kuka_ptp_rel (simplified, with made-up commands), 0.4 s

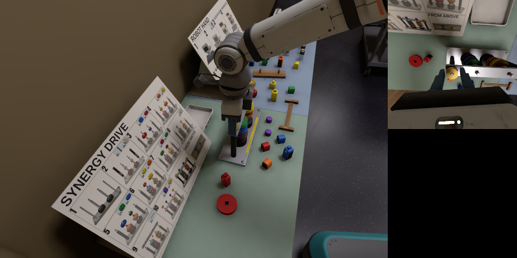R joints 24 36 86 0 58 -15, 609 -241 157, 0 0 -100, -15 -99 0, 37. Torso joints 471. Camera 621 206 638, 15 -66 -73, -99 -9 -12

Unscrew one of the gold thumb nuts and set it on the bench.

PTP_REL {A1 -0.05, A2 0.10, A3 -0.17, A4 -0.15, A5 0.15, A6 47.96}
